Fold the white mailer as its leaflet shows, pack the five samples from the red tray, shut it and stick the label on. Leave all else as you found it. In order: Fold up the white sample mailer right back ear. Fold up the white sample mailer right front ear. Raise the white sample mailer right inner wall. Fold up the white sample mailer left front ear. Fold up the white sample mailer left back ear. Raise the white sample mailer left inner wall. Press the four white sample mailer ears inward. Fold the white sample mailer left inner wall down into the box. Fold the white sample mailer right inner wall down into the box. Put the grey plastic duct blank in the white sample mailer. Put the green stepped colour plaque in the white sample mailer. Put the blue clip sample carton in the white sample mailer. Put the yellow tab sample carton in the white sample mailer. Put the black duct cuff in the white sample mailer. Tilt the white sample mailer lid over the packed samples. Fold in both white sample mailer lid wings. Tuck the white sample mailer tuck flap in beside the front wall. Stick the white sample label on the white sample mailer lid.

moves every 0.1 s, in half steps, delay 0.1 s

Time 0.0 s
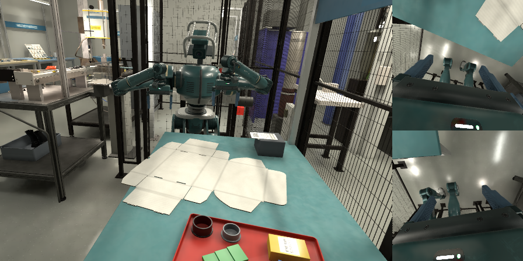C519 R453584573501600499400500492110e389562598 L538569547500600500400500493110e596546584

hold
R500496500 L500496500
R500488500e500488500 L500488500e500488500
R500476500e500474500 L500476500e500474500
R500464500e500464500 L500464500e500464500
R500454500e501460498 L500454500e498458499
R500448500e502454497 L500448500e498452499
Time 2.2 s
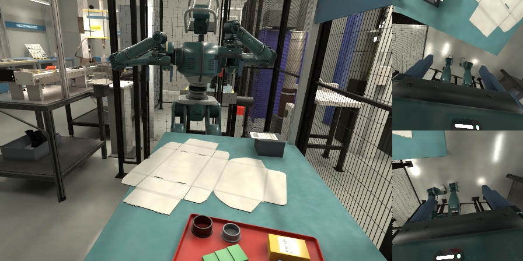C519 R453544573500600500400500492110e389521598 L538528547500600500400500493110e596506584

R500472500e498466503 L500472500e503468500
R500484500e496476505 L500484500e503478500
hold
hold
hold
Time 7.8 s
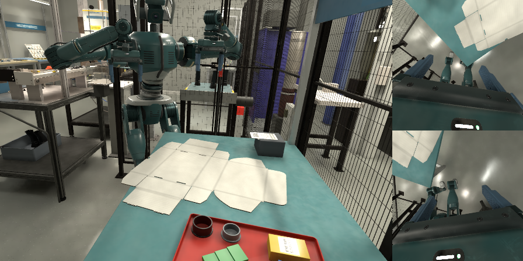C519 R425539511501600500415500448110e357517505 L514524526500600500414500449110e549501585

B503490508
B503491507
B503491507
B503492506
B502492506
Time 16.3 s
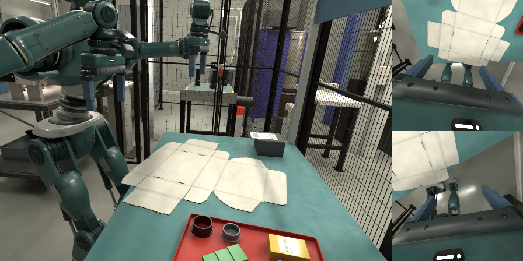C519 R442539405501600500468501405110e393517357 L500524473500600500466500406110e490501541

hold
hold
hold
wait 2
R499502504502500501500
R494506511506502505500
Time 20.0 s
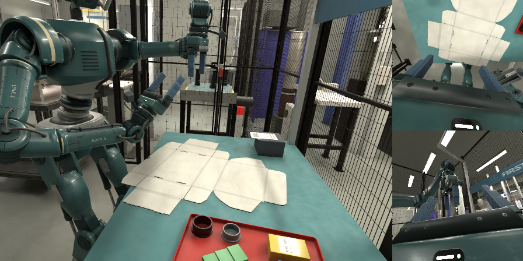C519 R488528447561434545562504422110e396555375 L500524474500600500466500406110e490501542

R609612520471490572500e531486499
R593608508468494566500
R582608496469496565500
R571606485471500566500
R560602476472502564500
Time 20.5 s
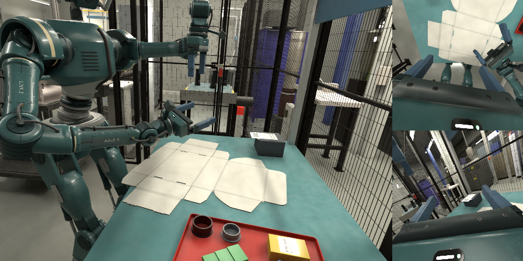C519 R512557448581492558558524422110e404550375 L500524474500600500466500406110e490501542

R545592466474504561500
R534586458476508563500e532472502
R521578451477510561500
R514570444478512557500
R503562441479514555500
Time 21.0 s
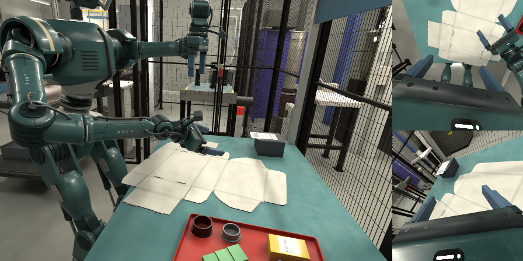C519 R519577438576542550539534414110e411544374 L500524474500600500466500406110e490501542

R494552439481516553500
R487540436482518552500
R480530438483518548500
R476520440484518546500
R472512442484518543500
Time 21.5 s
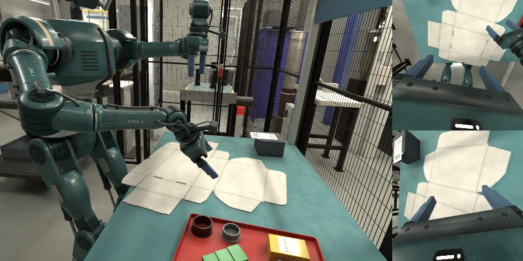C519 R516588423554578531510531405110e417537375 L500524474500600500466500406110e490501542

R471506444485518542500
R470500448486518537500
R469494452485518534500
R469490455488516531500
R470488461488514528500
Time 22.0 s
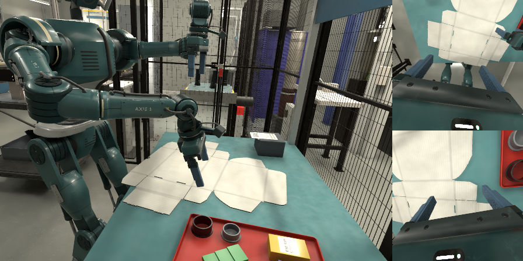C519 R508588408525596512483517403110e423529375 L500524474500600500466500406110e490501542

R472486465490514525500
R475484470490512523500
R477484474492510519500
R479484478494510518500
R481488482494508513500
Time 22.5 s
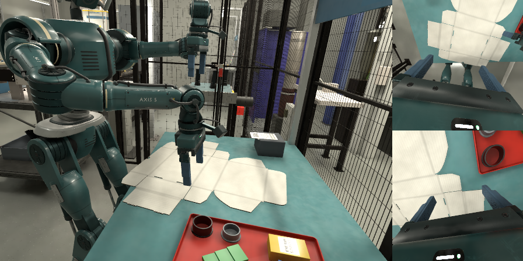C519 R502584401508600504472506404110e425525376 L500524474500600500466500406110e490501542

R486490486494506511500
R489492488497504508500
R493494492498504506500
hold
R500498500
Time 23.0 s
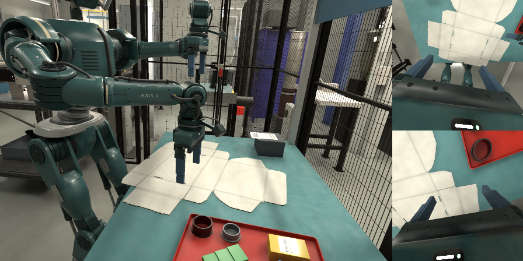C519 R499582398500600500467500406110e426523376 L500524474500600500466500406110e490501542

hold
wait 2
R500502500500500500460 L494544501500500500480e499504517
R500502500500500500460 L490590503e497504539
R500500500500500500460 L489614504e496506543
R500498500500500500460 L486612504e498520532
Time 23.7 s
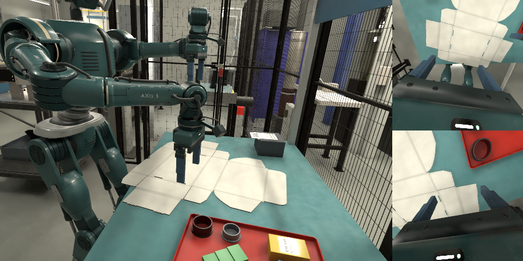C519 R499582398500600500467500406095e426523376 L499536474500600500467500406091e489502547

R500502500500500500460 L486612504e499542520
R500502500500500500460 L488614503e498554512
R499502502500500500460 L489612504e497556510
R500500500500500500460 L489608504
R500500500500500500460 L488608506
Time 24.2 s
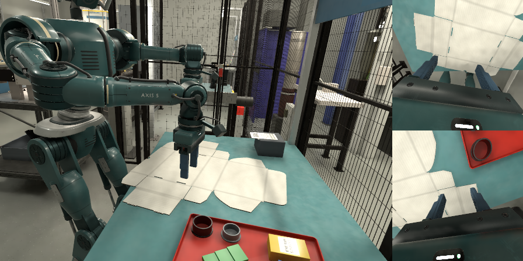C519 R499582398500600500467500406054e426523376 L496562475500600500467500406090e489511550

R500498500500500500460 L490596503
R500500500500500500464 L492564501
R500500500 L496530499
L498508499
L500502500
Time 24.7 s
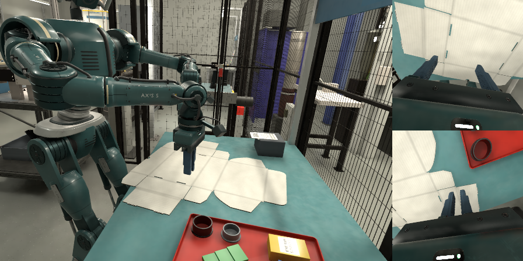C519 R499582398500600500467500406005e426523376 L493582476500600500467500406090e488522551

hold
hold
R504546495 L504544485
R506592489 L508588471
R507616488 L509610466
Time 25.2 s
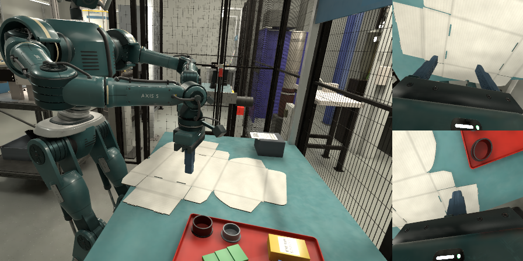C519 R499585398500600500467500406000e426524377 L494585475500600499467499406090e487523550

R509606489500498500500 L508602471501498498500
R505584494 L502586481
R502558497 L500566490
R501528498 L502536497
R500512500 L500518500
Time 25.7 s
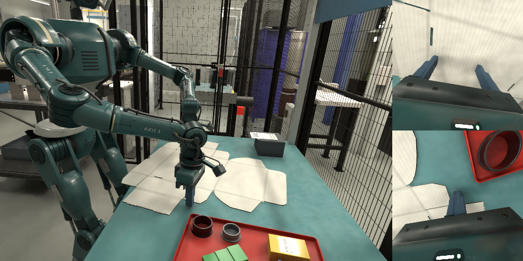C519 R500610396500600500468500405000e428535384 L495609468500600500467500405089e484535541

R500510500
R500510500500500500500
hold
hold
R504508514e509496505 L500522503
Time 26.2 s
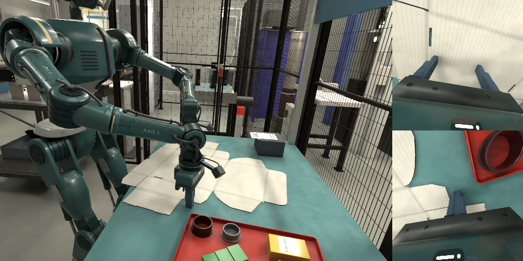C519 R500610396500600500468500405000e428536384 L495609468500600499467500405090e484535541

R510506526 L500524503
R510500529
R506492515
R504478508
R504468511
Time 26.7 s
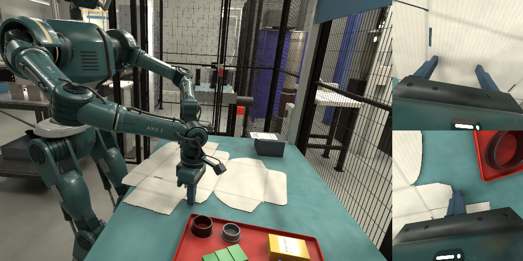C519 R501609399500600499467499405000e430535385 L495609468500600500467500405090e484536541

R508462516
R508460522
R510462526
R510468529
R508482522
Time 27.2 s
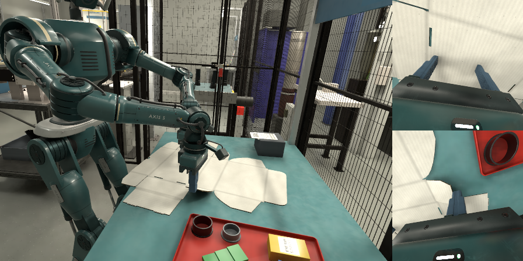C519 R502598402500600499467499406000e431530383 L495609468500600499467500405090e484536541

R506494515
hold
hold
R496512486
R490526467
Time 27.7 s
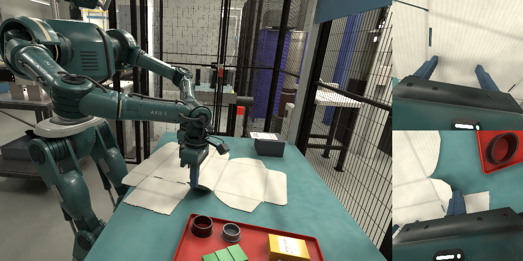C519 R502597402500600499468499405000e430530383 L495609468500600499467500405090e484536541

R490554461
R494568475 L500524503
R500552497
R509516515
R513480523
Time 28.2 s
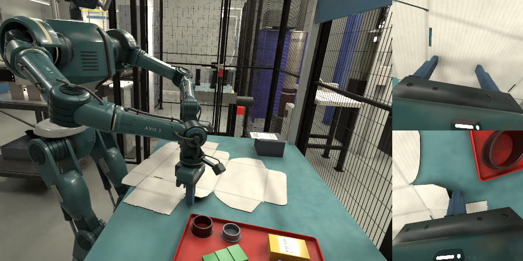C519 R501608398500600500468500405000e428535384 L495609468500600499467500405090e484536541

R511460524e511476499
R514452534
R518456545
R522464559
R525476571
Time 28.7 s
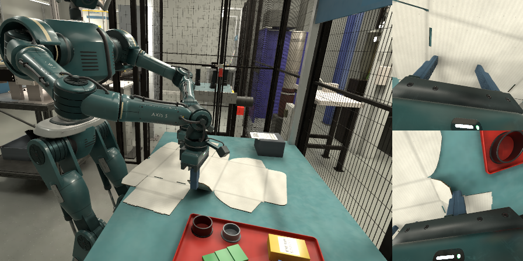C519 R504597407500600500468500405000e433530386 L495609468500600499467500405090e484536541

R527494578
R529508579
R528530574
R523550561
R516560541
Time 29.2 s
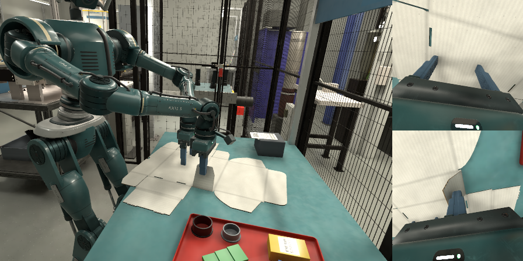C519 R511600426500600500468500405000e441532401 L495609468500600499467500405090e484536541

R510558523
R505538509
R503510502
R501466498e502480481
R501424496e500462464
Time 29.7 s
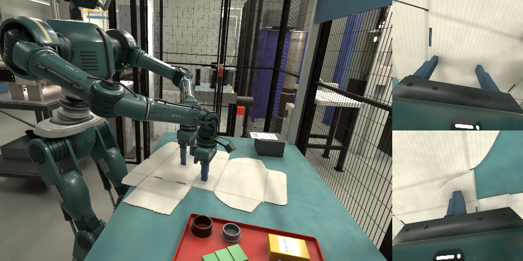C519 R512605429500600500468500405000e442534405 L495609468500600499467500405090e484536541

R494400488e497452452
R484410482e490458449
R461440466
R436470452
R419492441
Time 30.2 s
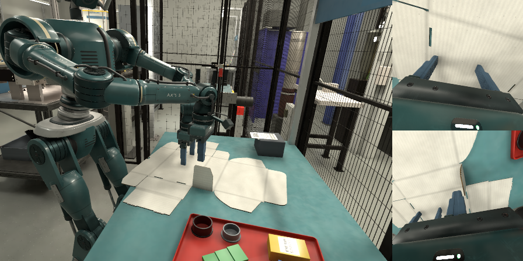C519 R506586424501600500468500405000e439526393 L495609468500600499467500405090e484536541

R413500439
R410506446
R404514457
R403522477e428500443
R401528493500500503500
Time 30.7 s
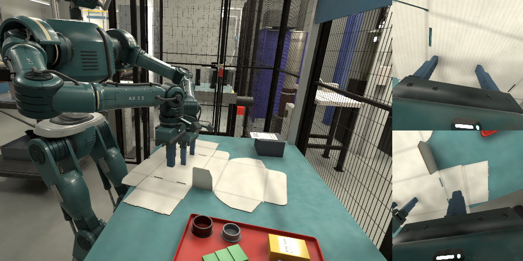C519 R482587412501600500467500405000e420527372 L495609468500600499467500405090e484536541

R398532503
R397536508
R399538509
R406540509
R431556507
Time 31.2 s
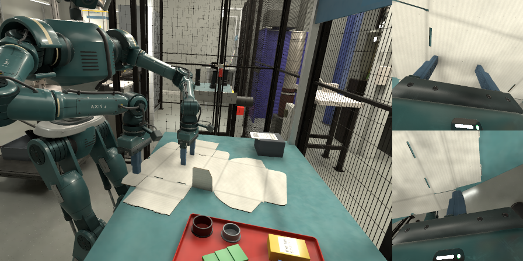C519 R453596414501600500467500405000e399530362 L495609468500600499467500405090e484536541

R459572503
R484570500
R496556502
R507530511
R509510520e523504510
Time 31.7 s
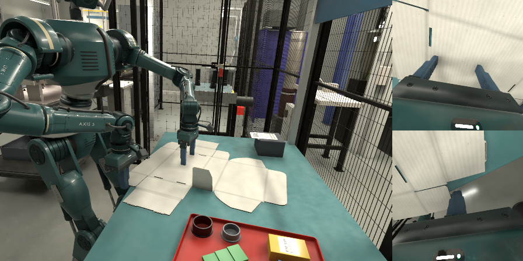C519 R447610415500600500467500405000e396536363 L495609468500600499467500405090e484536541

R509494517e521496506
R507486508e509496502
R507474511e506492499
R508468512e506490499
R510462516
